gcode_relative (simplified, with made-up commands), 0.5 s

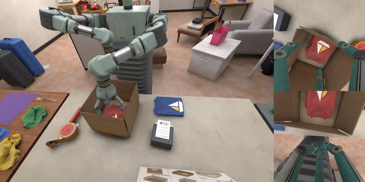R 348 -44 1066, 9 5 -99, -35 -93 -8, 0, tips 0 -4 146, 5 4 147, -5 4 146. L 627 39 1057, 10 0 -99, 84 -54 9, 110, tips 0 63 147, 55 -32 147, -55 -31 147. Base. Camera 965 300 1561, -67 -21 -71, -23 97 -7

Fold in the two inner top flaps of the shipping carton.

T1 G91 G1 X0.8 Y0.6 Z-23.0 A0.0 B0.0 C0.0 S39.8
T2 G91 G1 X-1.3 Y-0.3 Z-21.4 A0.2 B0.2 C0.4 S110.4
